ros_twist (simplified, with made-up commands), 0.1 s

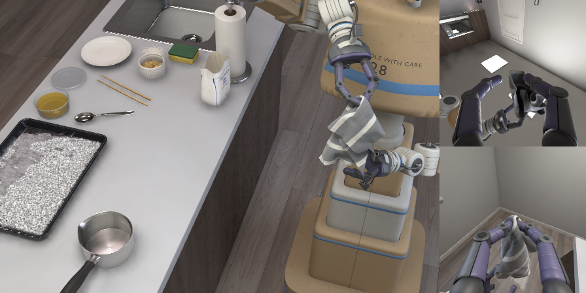R 488 -62 1383, 83 44 -35, 47 -88 0, 0, tips 0 -5 146, 0 11 146. L 447 -84 1140, 63 -66 40, 72 69 0, 38, tips 0 28 146, 0 -27 146. Camera 1513 -12 2239, -66 -24 -71, -32 95 -2

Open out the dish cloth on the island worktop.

right_twist: {linear: {x: 0.000, y: 0.000, z: 0.000}, angular: {x: 0.00, y: 0.00, z: 0.00}}
right_gripper: {position: 0.000}
right_thumb: {thumb_x: 0.000, thumb_y: 0.000, thumb_z: 0.000}
right_index: {index_x: 0.000, index_y: 0.000, index_z: 0.000}
left_twist: {linear: {x: 0.027, y: -0.026, z: 0.044}, angular: {x: 0.00, y: 0.00, z: 0.00}}
left_gripper: {position: 0.038}
left_thumb: {thumb_x: 0.000, thumb_y: 0.000, thumb_z: 0.000}
left_index: {index_x: 0.000, index_y: 0.000, index_z: 0.000}
